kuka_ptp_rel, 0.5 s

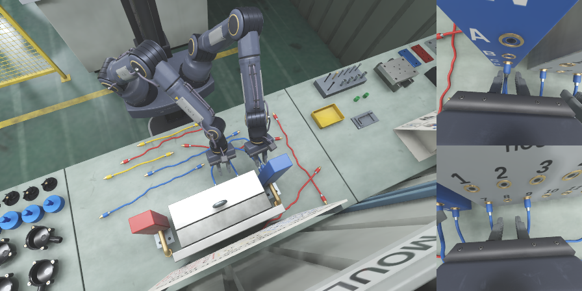R joints -47 62 -22 77 -27 33 57, 595 82 108, 50 -2 -87, -4 -100 0, 26. L joints -4 39 -8 92 -36 22 26, 622 239 122, 50 2 -87, 4 -100 0, 26. Torso joints 510. Base. Camera 821 -53 1019, -35 16 -92, 39 92 1

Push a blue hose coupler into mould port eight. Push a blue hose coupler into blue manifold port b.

R: PTP_REL {A1 -0.46, A2 -4.36, A3 -9.18, A4 10.80, A5 1.08, A6 -3.29, A7 9.52}
L: PTP_REL {A1 -22.46, A2 3.10, A3 -16.56, A4 3.97, A5 -3.97, A6 3.88, A7 32.70}
